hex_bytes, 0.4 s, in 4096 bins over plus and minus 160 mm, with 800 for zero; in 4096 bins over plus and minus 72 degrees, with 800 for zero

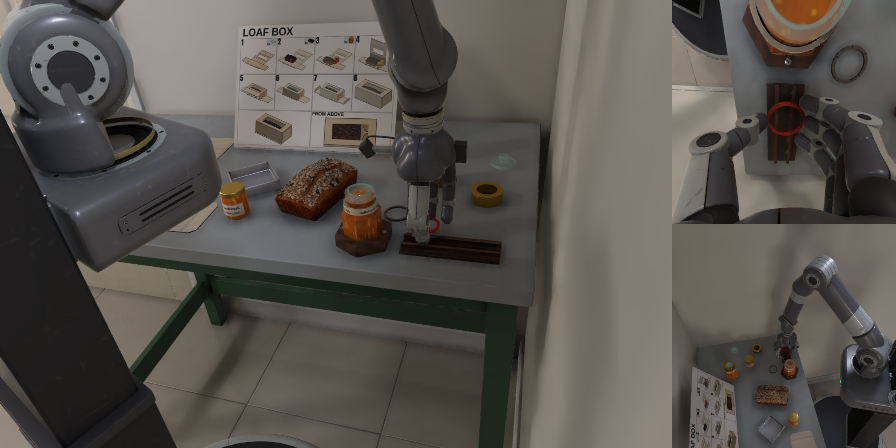R 96 512 744, 1 100 3, 32 -3 95, 46, tips 0 -33 175, 30 28 177, 0 36 178, -30 28 177. Base. Camera 568, -6 56 83, 99 11 0

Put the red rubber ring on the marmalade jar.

9878083FE800800800CB7800800800800800800800800800800800800800800800
